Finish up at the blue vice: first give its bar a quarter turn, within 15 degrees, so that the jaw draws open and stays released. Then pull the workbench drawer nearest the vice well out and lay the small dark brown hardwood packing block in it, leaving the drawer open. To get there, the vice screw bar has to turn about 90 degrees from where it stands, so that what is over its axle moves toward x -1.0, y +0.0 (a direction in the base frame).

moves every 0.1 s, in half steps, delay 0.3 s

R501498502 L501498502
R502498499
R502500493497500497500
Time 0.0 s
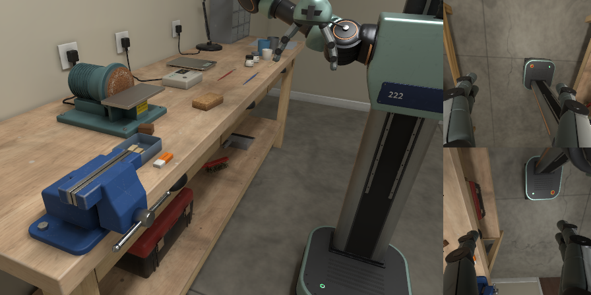C529 R556545456500600500593500462126t500425646i512574647m488574647e527510526 L695545371500600500408500538126t500575645i512426647m488426647e748476429

R507500484495498494500
R510502468492496488500
R512500456489498483500
R513500441485496479500
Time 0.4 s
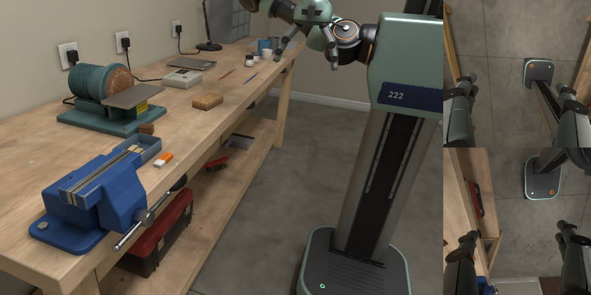C529 R556545455502600499593498463126t500425646i512574647m488574647e527509526 L696545371500600500408500538126t500575645i512426647m488426647e748476429

R513500429479496476500
R511500417476498475500
R509498408472500474500
R501498399469504473500
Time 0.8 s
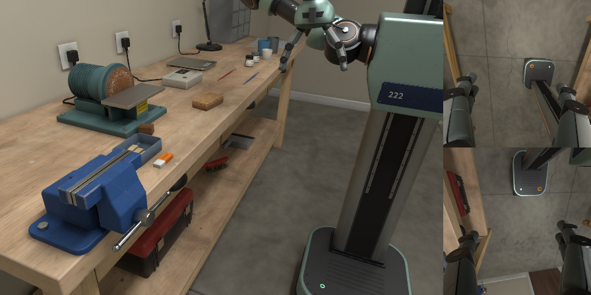C529 R559546445514599491593483466126t500425646i512574647m488574647e527507524 L695545371500600500408500538126t500575645i512426647m488426647e748476429

R494500395468506475500 L501500502
R482500389465508477500
R472502387463510482500
R463506389463514484500
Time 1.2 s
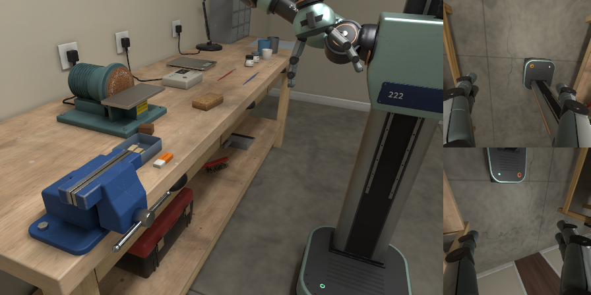C529 R560546424532591472587460471126t500425646i512574647m488574647e524505518 L695545371500600500408500538126t500575645i512426647m488426647e748476429

R453510396467516489500
R444512403467518492500
R436516413468520496500
R434520422469522500500
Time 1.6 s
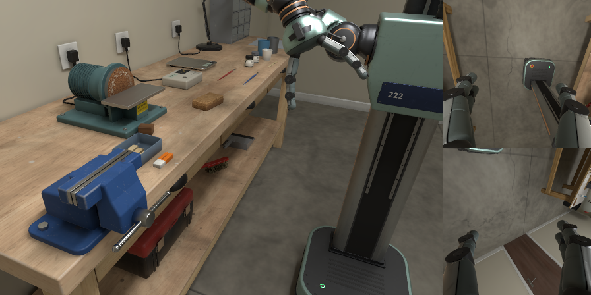C529 R553547401540576448578443476126t500425646i512574647m488574647e521504511 L695546371500600500408500538126t500575645i512426647m488426647e748476429

R434520435474520504500
R439520447478518505500
R445518457481516506500
R453516469485514505500
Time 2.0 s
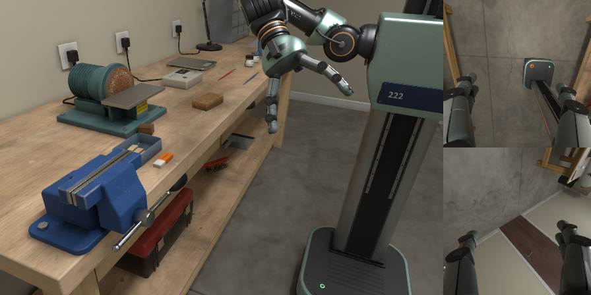C529 R539551383533562429574436479126t500425646i512574647m488574647e518504504 L695545371500600500408500538126t500575645i512426647m488426647e748476429

R463514479490512506500
R476508487494508505500
R488502495497504503500
R497500500498502501500
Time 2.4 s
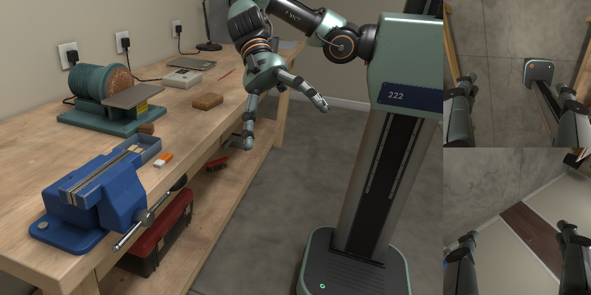C529 R527555374523554419574436479126t500425646i512574647m488574647e516505500 L695546371500600500408500538126t500575645i512426647m488426647e748476429

hold
hold
hold
hold
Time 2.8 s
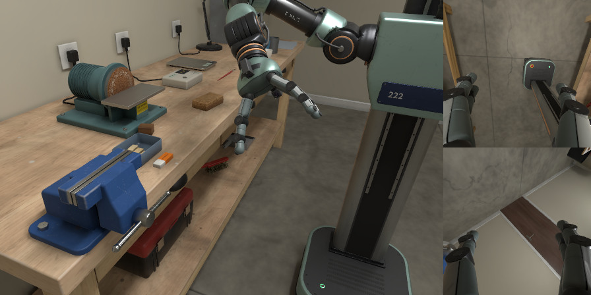C529 R525556373520552417575437478126t500425646i512574647m488574647e516505498 L695546371500600500408500538126t500575645i512426647m488426647e748476429

hold
R504496505
hold
hold
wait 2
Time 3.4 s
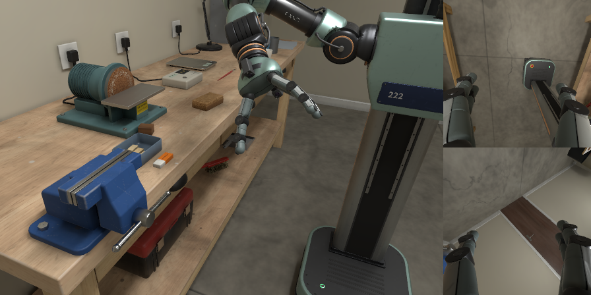C529 R525556373520553417575437478126t500425646i512574647m488574647e516505498 L695546371500600501408500538126t500575645i512426647m488426647e748476429

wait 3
R495494504499500498500t500507500i500494500m500494500
R488490508496500498500t500512500i500488500m500488500
R472484511492500497500t500511500i500489500m500489500
R459484514490500495500t500509499i500490499m500490499
R449490512490502495500t500507500i500490500m500490500
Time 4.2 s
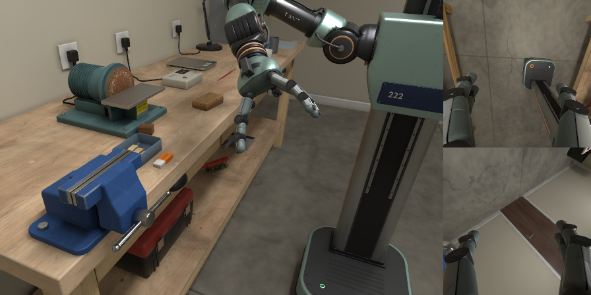C529 R524555373520552417574437478123t500429646i512570647m488570647e515506499 L695546371500600501408500538126t500575645i512426647m488426647e748476429

R449498504492504494500t500506500i500496500m500496500e487620506
R453508498495506491500t500506500i500496500m500496500e493584498
R459518493497506490500t500500501i500495500m500495500e497596487
R469524485498508491500t500498500i500498500m500498500e504632462
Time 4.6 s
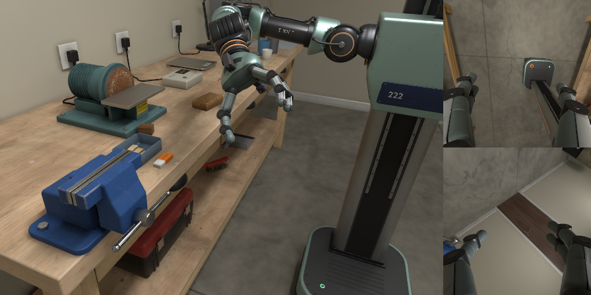C529 R516553375521546414572433482097t500441646i512556647m488556647e511528505 L695545371500600500408500538126t500575645i512426647m488426647e749476429

R476530475499508490500t500501500e512642443
R487530469504506489500t500510500i500493500m500493500e518616432
R496530464505506488500t500502500i500500499m500500499e523594428
R502524469505504490500t500500499i500501500m500501500
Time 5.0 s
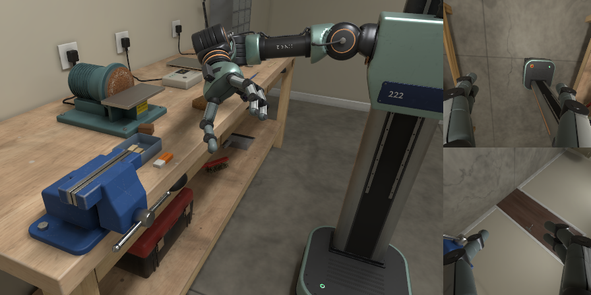C529 R507557373520542412566428480093t500443646i512553647m488553647e511551501 L695546371500600501408500538126t500575645i512426647m488426647e749476429

R506516479503502495500
R505506490500502497500
hold
hold
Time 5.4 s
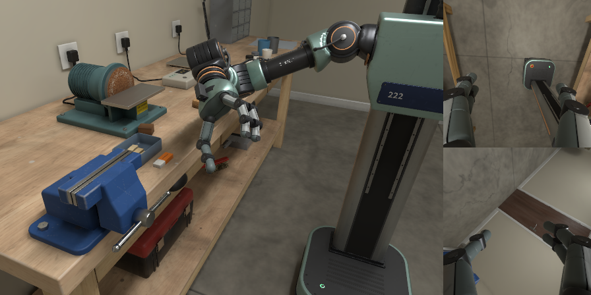C529 R506564366521543412559423476088t500446646i512552647m488552647e515571487 L695546371500600501408500538126t500575645i512426647m488426647e748476429

hold
R501502492497504500500t500502500i500499500m500499500
R497506479494508500500t500511500i500490500m500490500
R492516460489514496500t500512500i500488500m500488500
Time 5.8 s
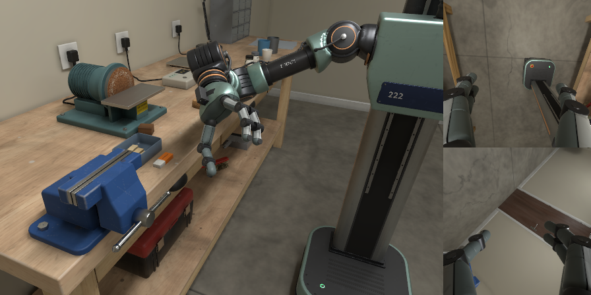C529 R506564365521543412559423476089t500446645i512553647m488553647e516574484 L695545371500600500408500538126t500575645i512426647m488426647e749476429

R486522446482520494500t500510500i500488500m500488500
R480532443469526492500t500505500i500488500m500488500
R478536450464528491500t500503500i500488500m500488500
R477538464458528491500t500504500i500495500m500495500
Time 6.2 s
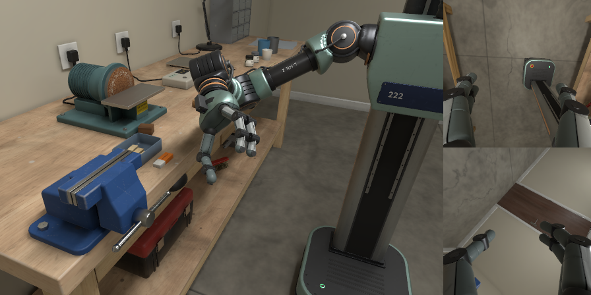C529 R504567358515538409556420476070t500456645i512544647m488544647e518578481 L695545371500600500408500538126t500575645i512426647m488426647e748476429

R481536477457526492500t500510500i500495500m500495500
R481534487455528494500t500506500i500496499m500496499
R485528495459532495500t500502500i500497500m500497500
R487524500464534494500t500503500i500497500m500497500
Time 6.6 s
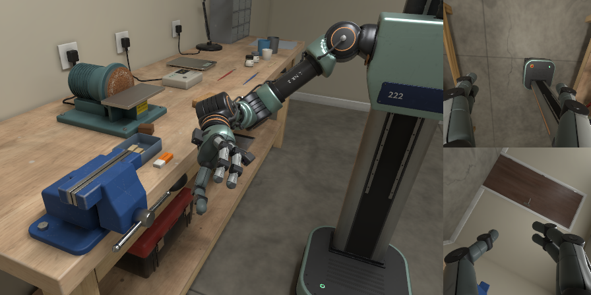C529 R499574348498512401547412489055t500461645i512533647m488533647e527591476 L695545371500600500408500538126t500575645i512426647m488426647e748476429

R490516503468532496500t500512498i500492499m500492499
R490516503472534495500t500503500i500498500m500498500
R488520505475540492500i500502500m500502500
R490520503475544490500
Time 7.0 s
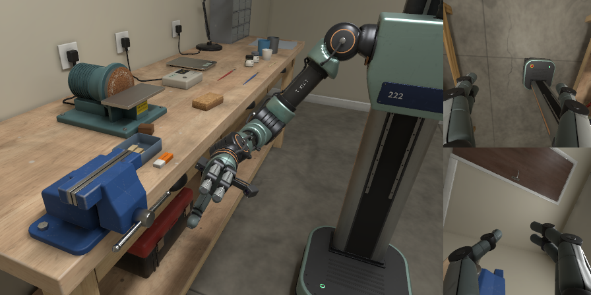C529 R495579347477484404543410504045t500467645i512529647m488529647e539602475 L695546371500600500408500538126t500575645i512426647m488426647e749476429

R493518504480546486500
R491518502483548483500
R491518502487548482500
R492514499490546479500
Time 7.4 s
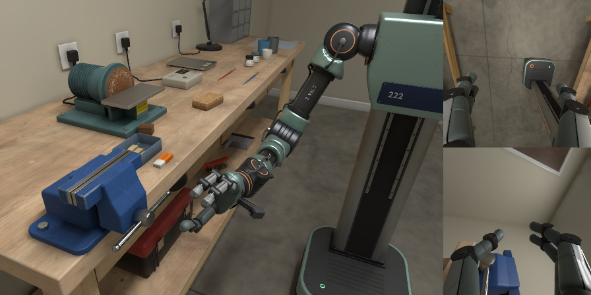C529 R492583348450471419540409508042t500469645i512529646m488529646e552609469 L695546371500600500408500538126t500575645i512426647m488426647e748476429

R490514498492546475500
R490514498495546473500
R489514499497548471500
R486512502498548470500
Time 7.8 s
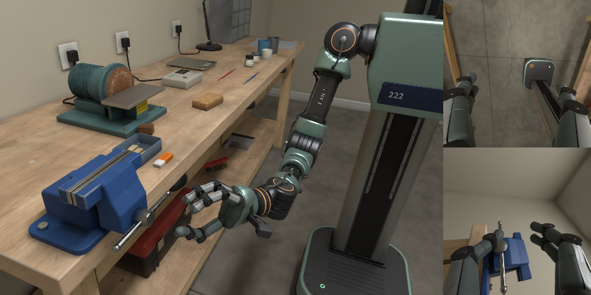C529 R490587349422474443529404505043t500469645i512530646m488530646e566611457 L695546371500600500408500538126t500575645i512426647m488426647e748476429

R488510505500546469500
R487508503501536473500
R480502498501520486500
R476500497
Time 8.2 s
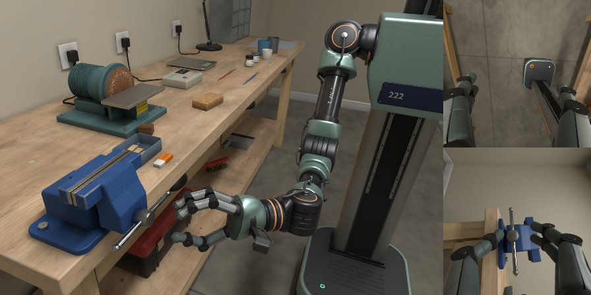C529 R487590349404491473509400501043t500469645i512530646m488530646e572605440 L695546371500600501408500538126t500575645i512426647m488426647e748476429

R480498496
R489498496
hold
R500498503
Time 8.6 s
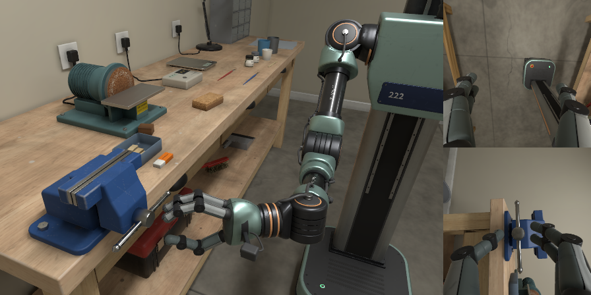C529 R483592349401500486501400499043t500469645i512530646m488530646e570598431 L695546371500600501408500538126t500575645i512426647m488426647e749476429

hold
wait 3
R497498503
hold
hold
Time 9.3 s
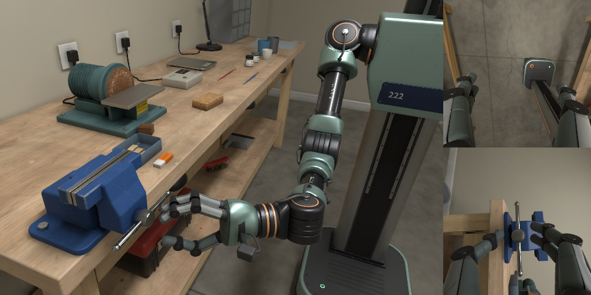C529 R482592348401500486500400499043t500469645i512530646m488530646e569598431 L695546371500600501408500538126t500575645i512426647m488426647e749476430

hold
R494498500t500507500i500493500m500493500
R486498496t500504500i500498500m500498500
R471496488499500498500t500505499i500496499m500496499
R459496483t500503500i500497500m500497500
